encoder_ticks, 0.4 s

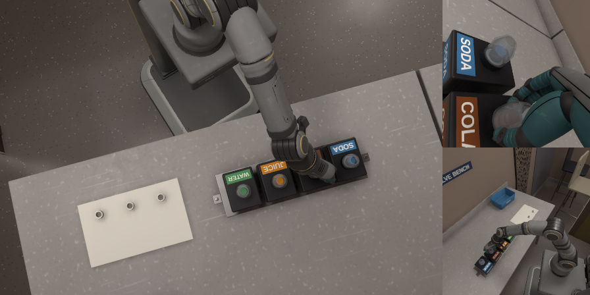R joints 1 23 -2 104 46 29 -69, 547 46 86, -1 0 -100, 86 51 0, 29, tips 13 17 104, 18 59 105, 3 60 105. Torso joints 537. Base. Camera 484 -203 1094, -11 8 -99, 54 84 0
2057,2315,2022,3227,2570,2376,1259,29,13,17,104,18,59,105,3,60,105,537,0,0,2048

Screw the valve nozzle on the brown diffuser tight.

1529,2350,1543,3285,2277,2247,2092,15,14,33,100,18,48,103,4,52,103,537,0,0,2048
